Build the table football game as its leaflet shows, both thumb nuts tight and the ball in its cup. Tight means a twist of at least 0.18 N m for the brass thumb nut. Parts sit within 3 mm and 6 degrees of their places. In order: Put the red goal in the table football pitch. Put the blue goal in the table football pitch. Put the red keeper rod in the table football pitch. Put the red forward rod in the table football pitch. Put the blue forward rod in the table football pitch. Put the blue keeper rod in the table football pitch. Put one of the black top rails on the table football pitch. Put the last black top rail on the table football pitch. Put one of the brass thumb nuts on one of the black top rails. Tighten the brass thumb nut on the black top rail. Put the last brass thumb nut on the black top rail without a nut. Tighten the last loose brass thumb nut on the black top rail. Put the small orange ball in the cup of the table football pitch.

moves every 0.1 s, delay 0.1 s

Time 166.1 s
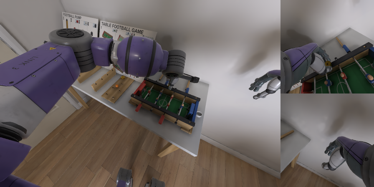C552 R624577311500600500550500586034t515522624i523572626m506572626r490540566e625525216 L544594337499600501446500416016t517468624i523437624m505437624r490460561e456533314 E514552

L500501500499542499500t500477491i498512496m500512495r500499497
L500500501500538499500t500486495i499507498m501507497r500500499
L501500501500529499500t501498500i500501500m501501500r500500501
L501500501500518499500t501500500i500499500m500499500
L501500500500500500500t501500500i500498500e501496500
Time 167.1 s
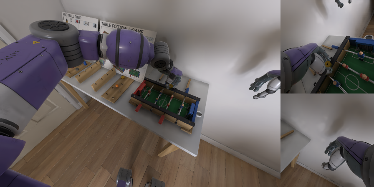C552 R624577311500600500550500586034t515522624i523572626m506572626r490540566e625525216 L544594337500600500417500444024t516472624i524433625m506433625r490459560e450530314 E514552

L501499501501445500500t500502500i500500501m500501500r500500502
L501499501501443500500t499502501i500499501m501500500r500500504e544506496
L501499500500443500500
L500499499500442501500i500499500m500499500
L500500499500451501500t500496500i500504500m500504500r500500503e546508487
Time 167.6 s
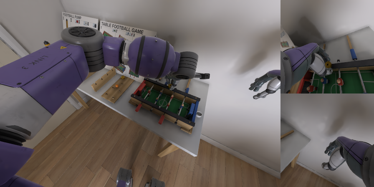C552 R624577311500600500550500586034t515522624i523572626m506572626r490540566e625525216 L544594337501600500499500400027t515475624i524433625m506432625r490459563e468534313 E514552

L500501499501465501500
Lt500496500i500504500m500504500
L500500499500503501500t500501500i500499500m500501500
L500500499500524501500t501486496i499507498m500507497r500500499
L500500500500543500500t503470488i498515494m499515493r500500497e464492512
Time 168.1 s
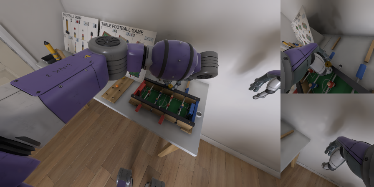C552 R624578311500600500550500586034t515522624i523572626m506572626r490540566e625525216 L544594337500600500546500411021t515472624i524436625m506435625r490459566e481536309 E514552

L500500500500554500500t504460480i497521491m499519490
L499500500500557500500t504463481i497519492r500500497e450490510
L499499501500558500500t503464482i497517493m500519491r500500497
L499499501499557500500t502466484i497516494m500518492e458493503
L499499501499554500500t500469486i497515495m500517493r500500497
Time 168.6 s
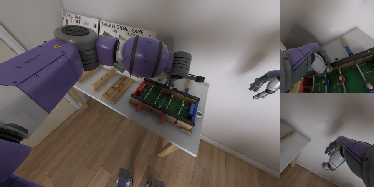C552 R624578311500600500550500586034t515522624i523572626m506572626r490540566e625525216 L544594337499600500459500409014t518467623i524440624m505437624r490459562e459532314 E514552

L499500501500546499500t499473488i497512496m500514494r500499497e480490500
L499500502500539499500t498477491i498510497m500512495
L500499502500534499500t499488497i499505499m500506498r500500499
L500500502500527499500t500499500i500501500m500501500r500501502
Lt500500499i500499500m500499500
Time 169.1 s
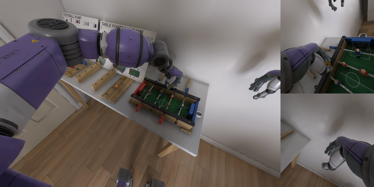C552 R624577311500600500550500586034t515522624i523572626m506572626r490540566e625525216 L544594337499600501406500466015t518468624i524440625m505437625r490459558e450530315 E514552

L500500501500496500500t500500499i500498499m500498500
L500501501499480501500t499501499i500498499m500497499e500496500
L500501500499468500500t500501500i500497500m500497500e501505500
L500500500500461500500t500502500i500497500m500497500
L500499501501454500500m500499500
